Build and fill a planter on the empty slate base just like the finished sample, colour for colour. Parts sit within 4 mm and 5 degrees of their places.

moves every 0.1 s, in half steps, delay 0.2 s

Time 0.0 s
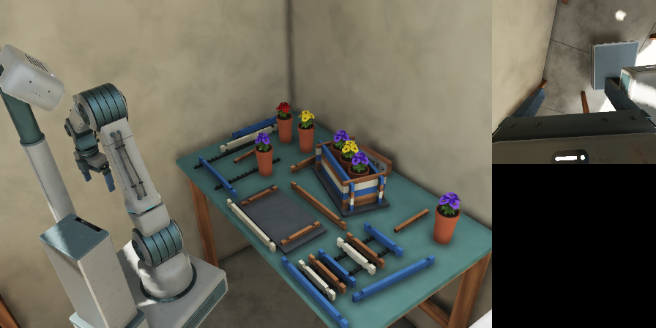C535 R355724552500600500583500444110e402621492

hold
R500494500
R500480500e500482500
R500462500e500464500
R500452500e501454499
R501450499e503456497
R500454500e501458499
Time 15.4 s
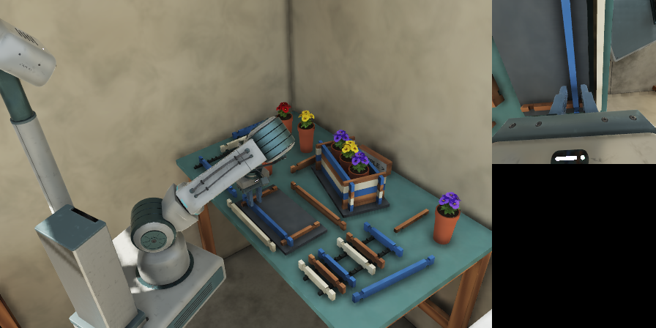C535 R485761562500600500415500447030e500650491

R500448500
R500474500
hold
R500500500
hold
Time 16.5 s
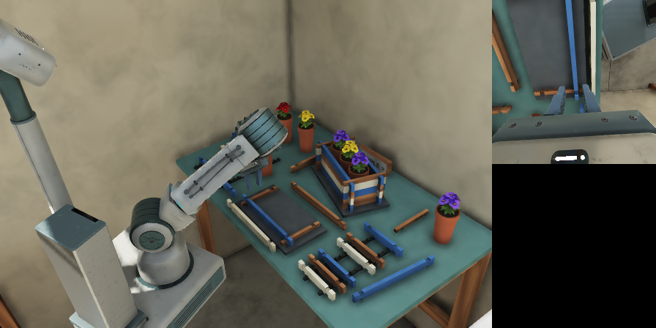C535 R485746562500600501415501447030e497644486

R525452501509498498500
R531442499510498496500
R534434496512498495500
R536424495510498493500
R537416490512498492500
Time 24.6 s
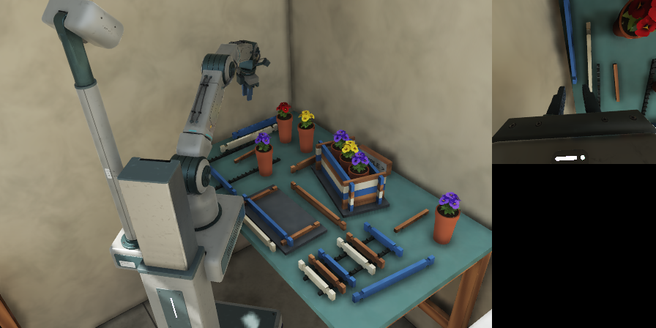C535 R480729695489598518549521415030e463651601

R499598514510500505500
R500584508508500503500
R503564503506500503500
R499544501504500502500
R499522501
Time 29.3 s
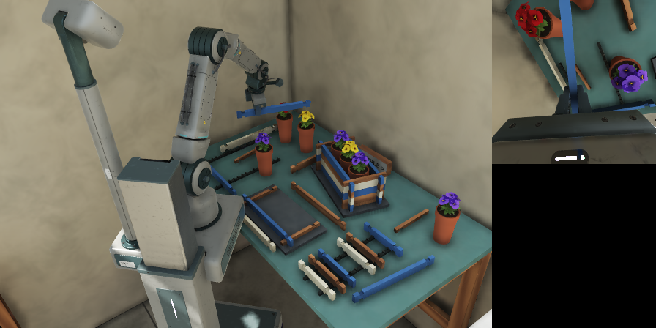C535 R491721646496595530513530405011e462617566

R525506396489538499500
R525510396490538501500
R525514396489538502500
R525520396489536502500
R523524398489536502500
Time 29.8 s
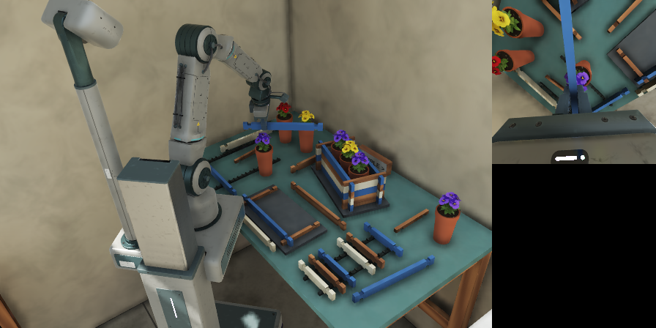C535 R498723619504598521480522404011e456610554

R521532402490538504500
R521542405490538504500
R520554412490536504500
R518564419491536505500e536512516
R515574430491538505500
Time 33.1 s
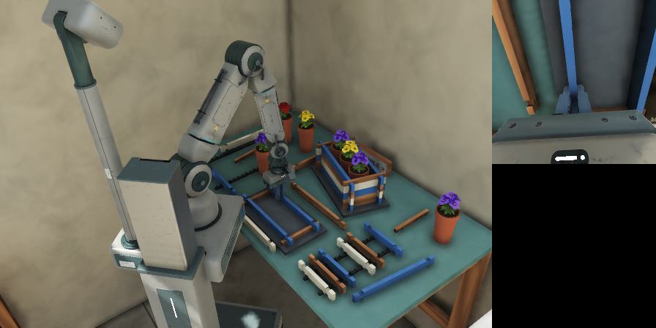C535 R508774578500600500416500446011e487630568

R500500500500500500513
hold
hold
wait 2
R500480500
R502456496
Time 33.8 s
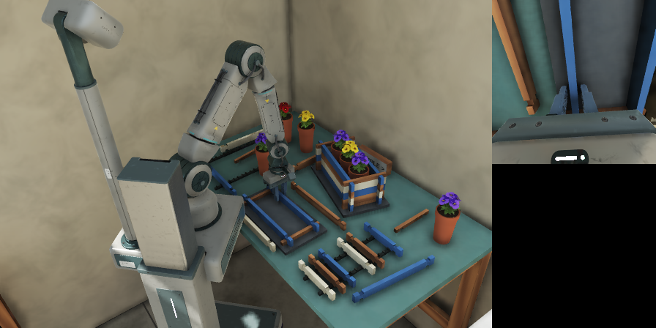C535 R508774578500600500416500446024e487630568

R507436480
R512430459
R522440432
R528458409
R533478397
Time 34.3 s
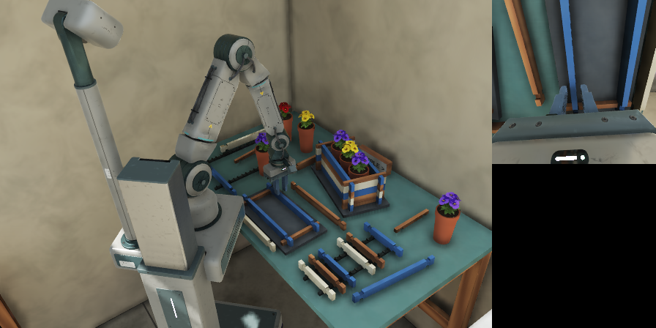C535 R509762574500600501416501446024e479622562

R533492394
R533498391
R533500391
R533502391
R533502394499500501505
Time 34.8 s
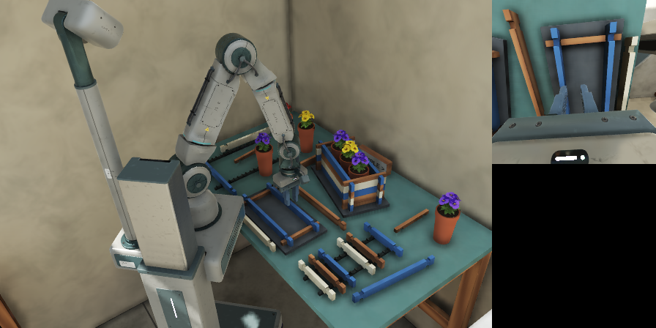C535 R518756547500600501416501446024e483617545

R535500393
R535500393500502500497
R535500393
R532500392
R535500393
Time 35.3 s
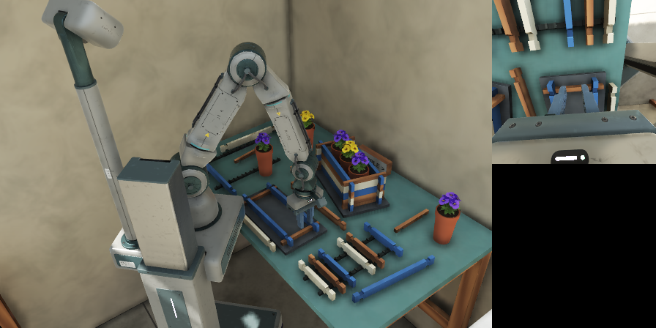C535 R527756519500600500416500446026e491618529

R533502394
R530502402
R526500416
R521498437
R515500457
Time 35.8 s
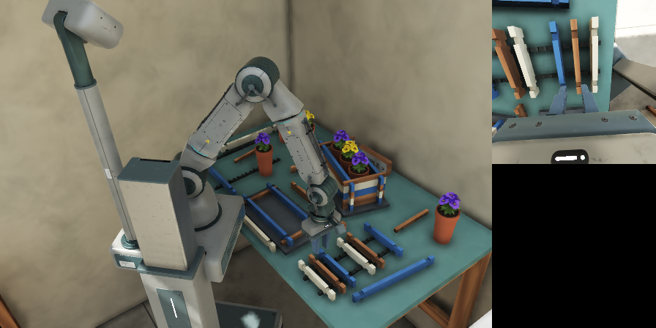C535 R536756491500600500415500447026e497623513

R508500476
hold
R500500500
hold
R499504501
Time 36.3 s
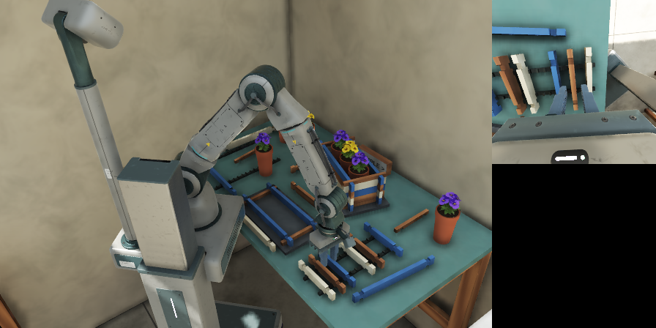C535 R539756481500600500415500447026e499625508

R498524504
R498548507
R498562510
R498562507
R497550503
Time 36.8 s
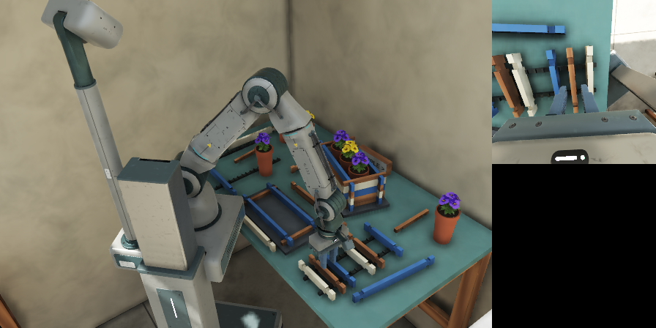C535 R539761482500600500415500447026e501628507

R499534501
R500520500
R500512500
R500506500
hold
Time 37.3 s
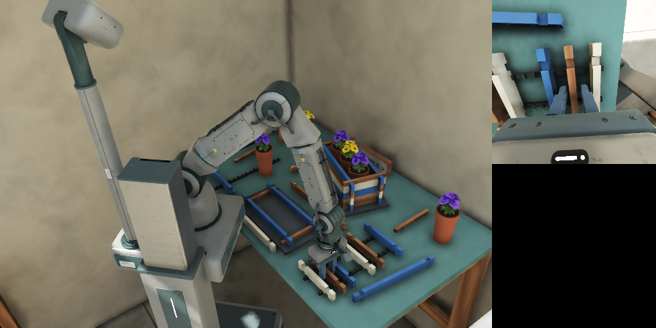C535 R539773483500600500415500447026e508635504

hold
R500500500500498500481
hold
R500500500500500500500
hold
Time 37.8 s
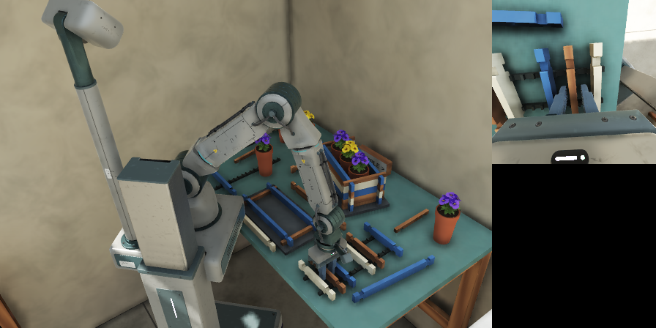C535 R539774483500600500416500446011e508636503

hold
hold
R500480500500498500500
R500462500500492500500e476472506
R498452504500482500500e470466506
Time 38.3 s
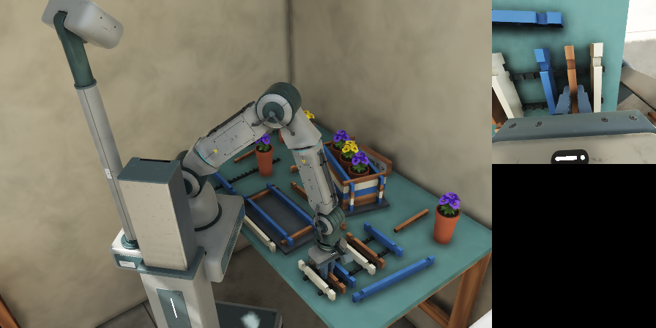C535 R539774483500600500416500446011e508636503

R497456511500472500500
R495460521500464500500
R492462529501462501500
R487468536500460500500
R485476543500460500500
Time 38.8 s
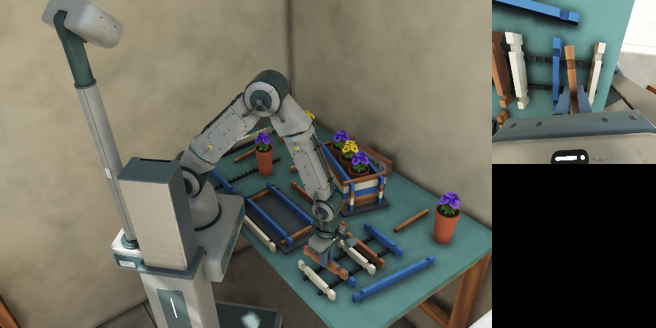C535 R538762486500600500430500429011e501628506

R484484547500460500500
R485488549501460501500
R485492549501460501500
R485496549500460500500
R484498550500460500500
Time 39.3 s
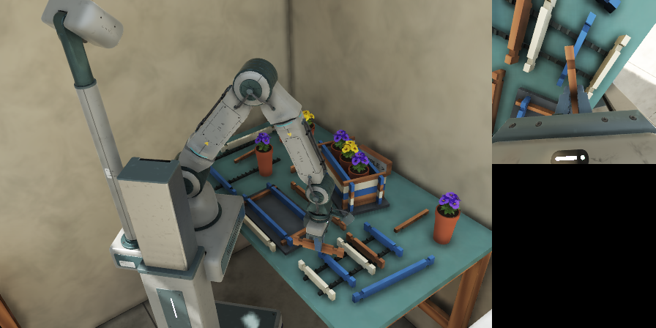C535 R534757497500600500460500408011e495622510

R484498550500460500500
R484500550500460500500
R485500549500460500500
R482500549501462501500
R482498549503462500500
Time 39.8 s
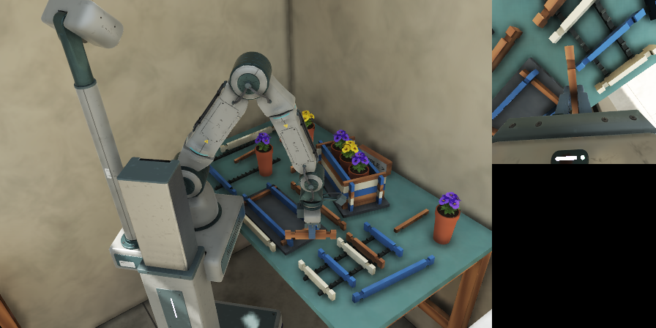C535 R530757510500600500495500400011e492619515

R482500549501460499500
R485500549500460500500
R484502550500460500500
R484506547500460500500
R488514538500466500500
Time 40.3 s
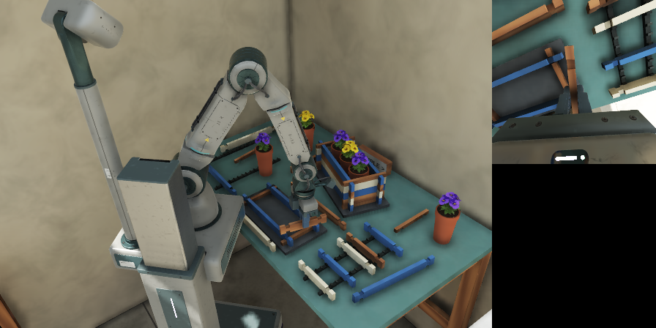C535 R525757523500600500531500405011e490618519

R492522527501472501500
R495526513501482501500
R497524503
R500514500
R500506500499500499500
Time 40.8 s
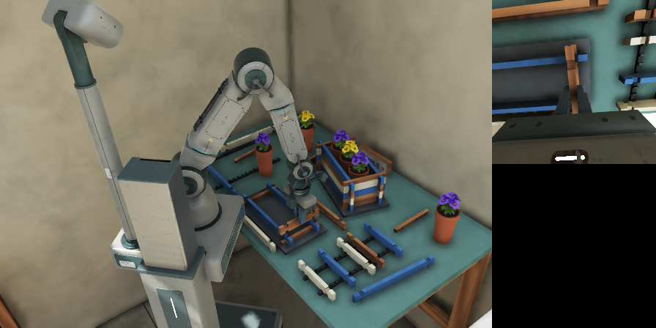C535 R523762530499600500554501416011e494620523

R500500500
hold
hold
hold
R503504494
R506510492
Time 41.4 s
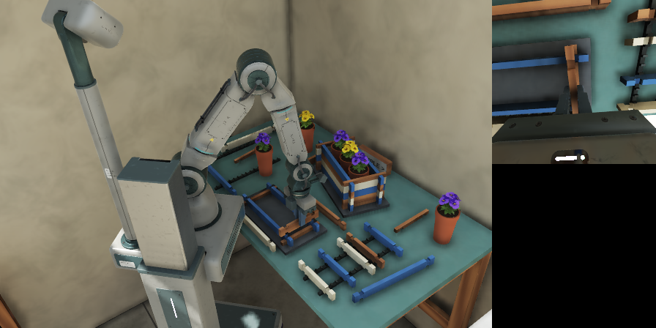C535 R523763530500600500554500416011e495621524

R505514493500502500500
R503516497
R500516500
R500516500
R500516500
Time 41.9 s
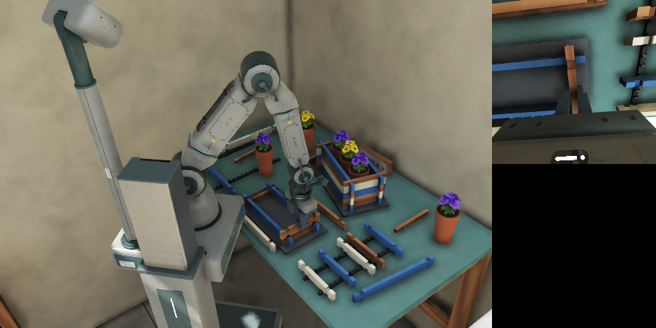C535 R524766529500600500553500415011e498623524

R500514500
R500510500
hold
hold
R500500500
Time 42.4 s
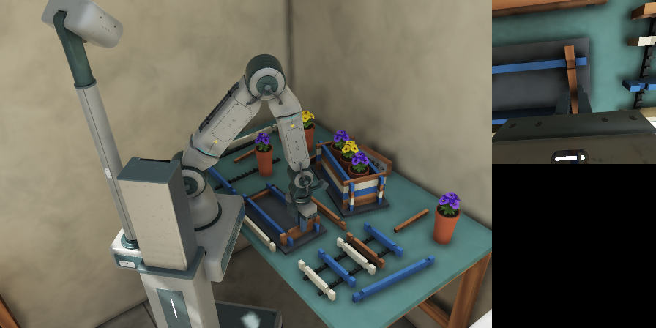C535 R524769529500600500553500415011e501626525

hold
hold
hold
R500500500500500500514
R500500500500500500513
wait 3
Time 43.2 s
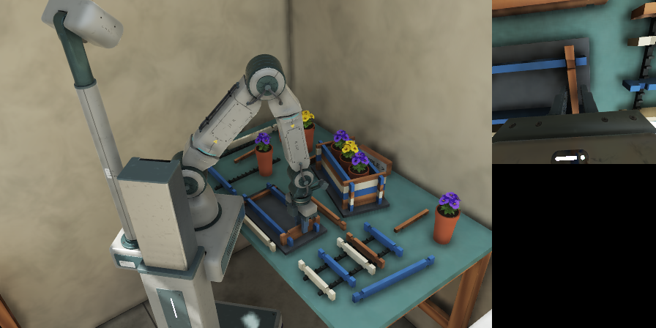C535 R524769529500600500553500415024e501626525

hold
R500482500500502500500
R500466500500506500500
R504458496500516500500
R512460492500528500500
R525466488500534500500
R533472483500538500500
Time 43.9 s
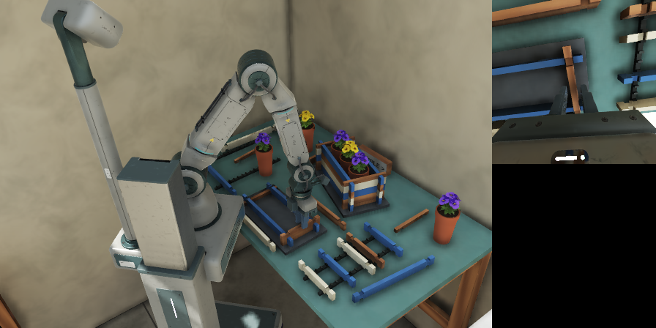C535 R524762529500600500546500411024e496622524

R539480481500538500500
R545486478500538500500
R545494478500538500500
R545498478500538500500
R545500478500538500500
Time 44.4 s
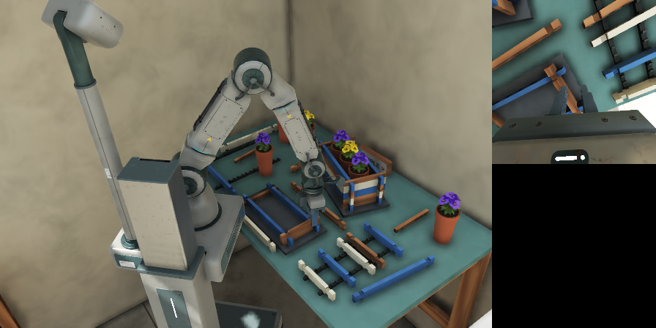C535 R534756524500600500513500401024e493619522

R546500477500538500500
R545500475500538500500
R545500475500540500504
R546500477500540500500
R545500478500538500500
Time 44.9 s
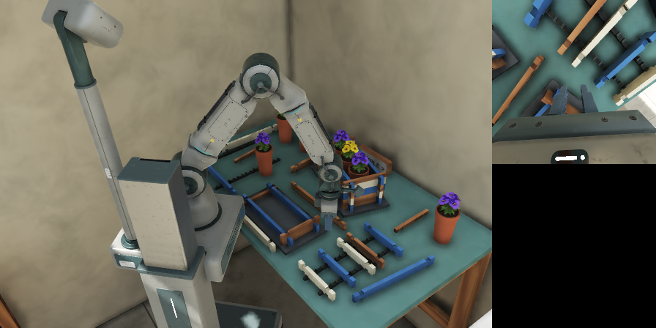C535 R546756518500600501479500402025e498623522

R546500477499538499500
R546500477499538499500
R545500478500538500500
R545502478500538500503
R545502475500538500500
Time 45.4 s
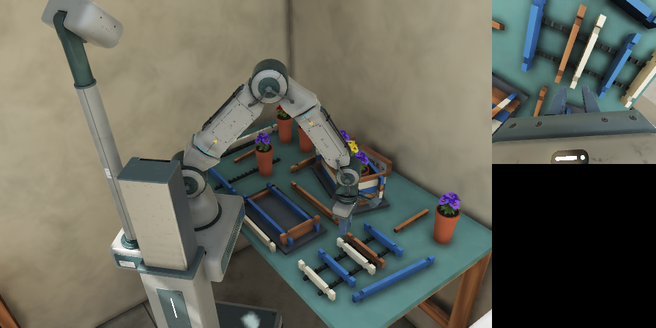C535 R558756512500600500446500416028e504628523

R545500475499538499496
R541500479499534499500
R535500482500530500500
R526500487500522500500
R519500491500516500504
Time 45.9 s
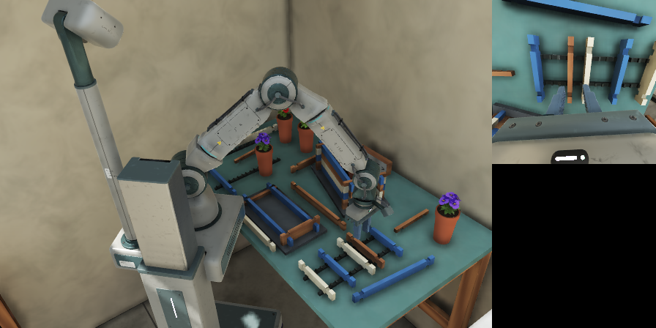C535 R569756506500600500421500438031e510634524

R510500496
R504500499500502500514
hold
R497498500500500500486
hold
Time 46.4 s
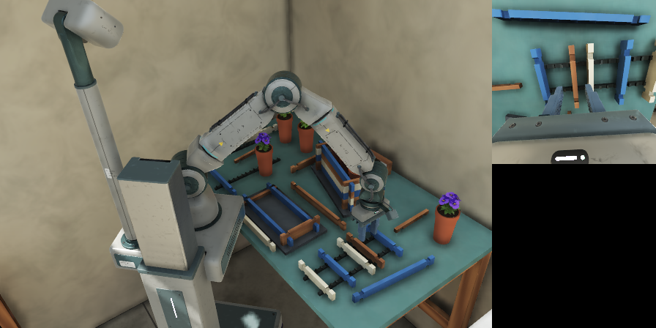C535 R573756505500600501416500446040e512637525

R500500500
hold
hold
hold
R497524500
R497550500
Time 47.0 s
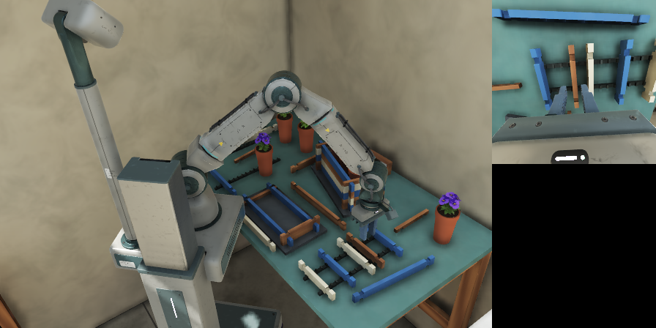C535 R573756505500600501416500446026e512637525

R497564500
R497560500
R497548500e519526488
R499536499
R500522500
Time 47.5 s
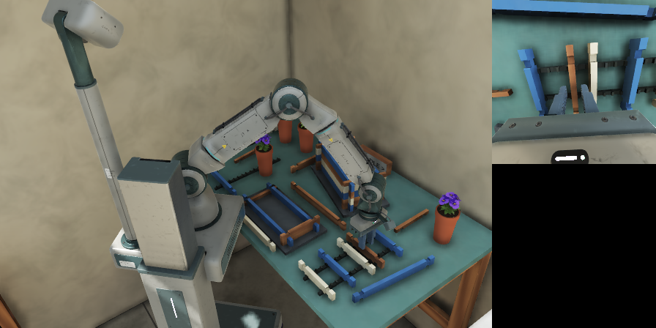C535 R572768505500600501416500446026e517644524

R499514501
hold
hold
R500498500499500499481
hold
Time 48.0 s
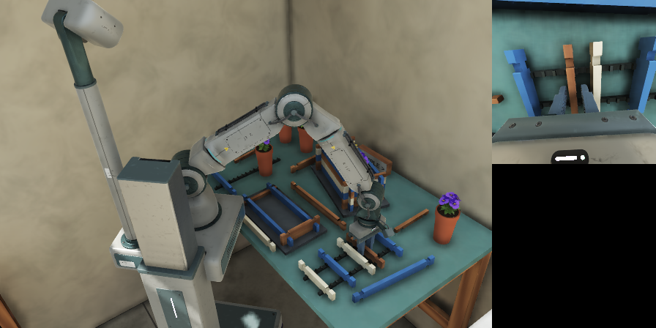C535 R572774505500600501416500446026e519647522

hold
hold
hold
hold
R500478500500498500500
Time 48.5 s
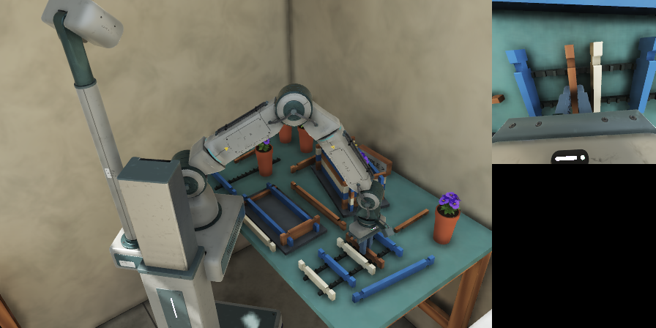C535 R572773505500600500416500446011e519647523

R497454503500494500500
R485434513500482500500
R470432530501472501500
R451444547501464501500
R435460562499460501500
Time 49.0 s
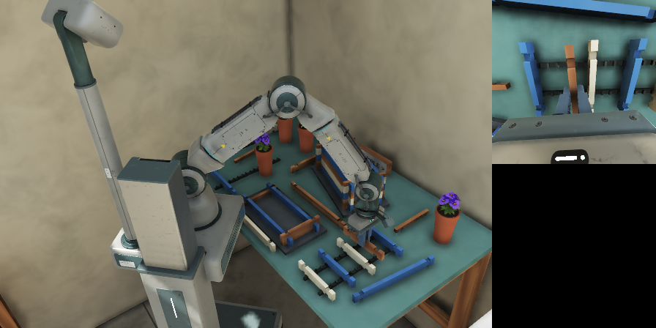C535 R570763507501600500421501439011e515641523

R425478572499460501500
R423492576500460500500
R422498574501460501500
R422498574501460501500
R422498574500460500500
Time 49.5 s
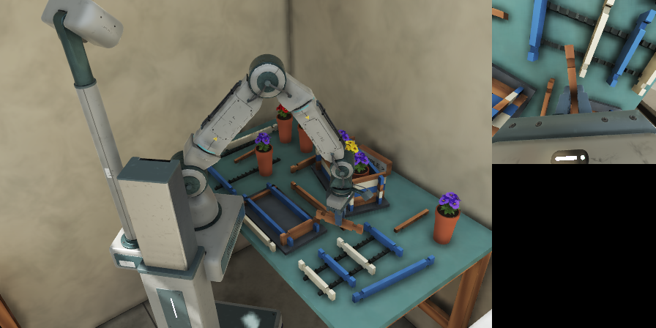C535 R552756524501600500447500415011e502627529

R422500574500460500500
R423500573501462501500
R423500573501462501500
R423498573500460500500
R422498574500460500500
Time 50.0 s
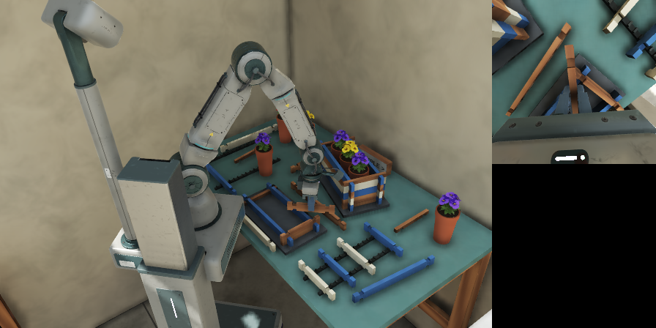C535 R532756543500600500480500402011e492620536

R423498573499460501500
R423500573500460503500
R423500576501460501500
R423500573500460500500
R423500573500460500500
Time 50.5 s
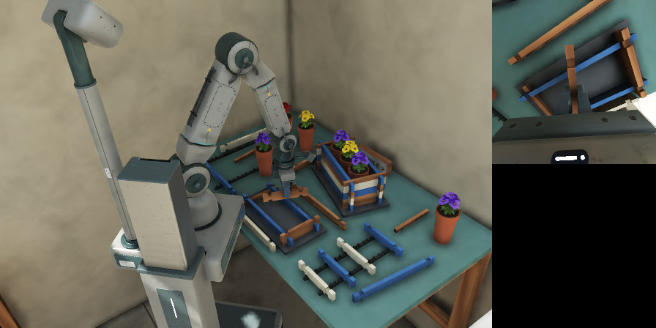C535 R511756562500600500517500401011e483616546

R425502572500462500500
R435512559501466501500
R453522546501472501500
R475528526501482501500
R490528509
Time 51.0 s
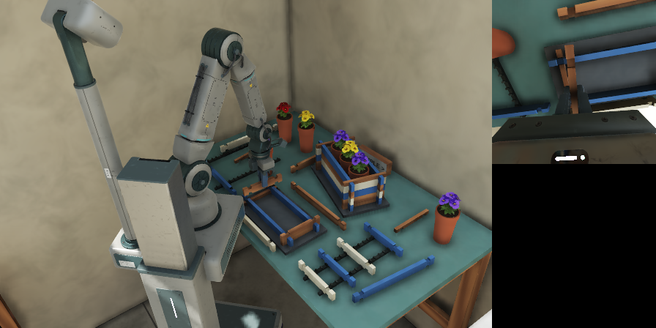C535 R492758580500600500549500413011e473616557

R499516501
R501506499
hold
hold
R497504503
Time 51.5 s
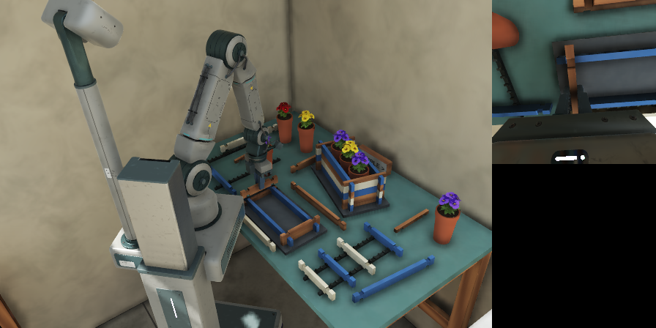C535 R490763582500600500553500415011e475619563

R496508504
R497514503
R499516501
R500516500
R500516500
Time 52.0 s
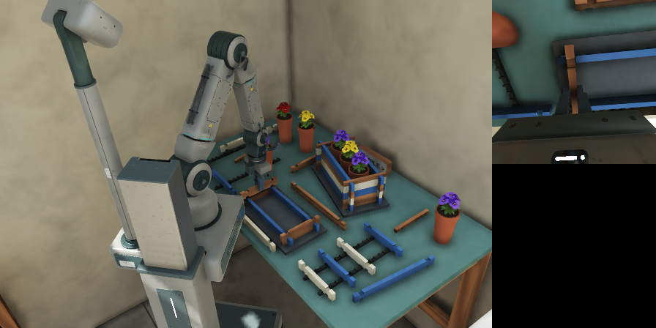C535 R489765582500600500553500415011e476621565

R500516500
R500514500
R500510500
hold
hold
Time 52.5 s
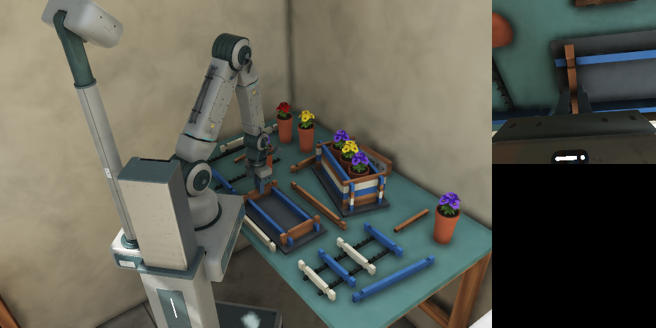C535 R489769582500600500553500415011e478624568

R500500500
hold
hold
hold
R500500500500500500515
R500500500500500500513
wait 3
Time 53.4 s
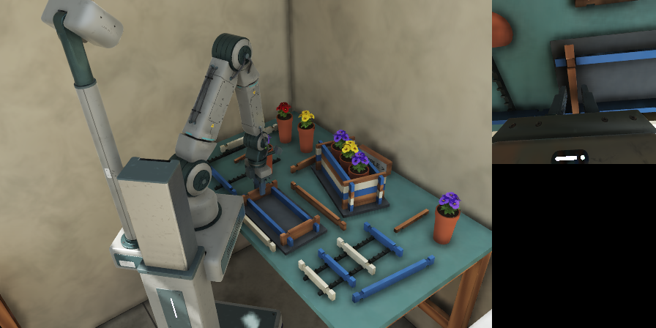C535 R489769582500600500553500415025e478624568

hold
R500478500
R499454501
R498430507
R496414517
R494406535
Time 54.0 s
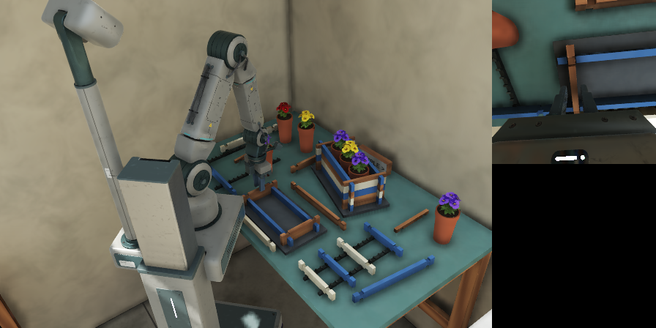C535 R489762583500600500553500415024e475621564

R488408552
R484418571
R481430585
R480446597500502500500
R478460604
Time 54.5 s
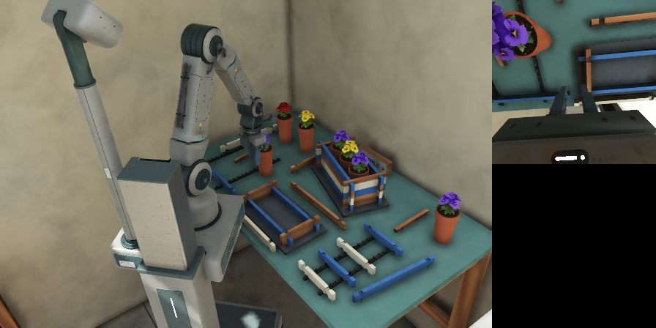C535 R486739595500600500553500415024e460609552

R475472609
R474480611
R474486611500500500500
R475492612500500500504
R475498612
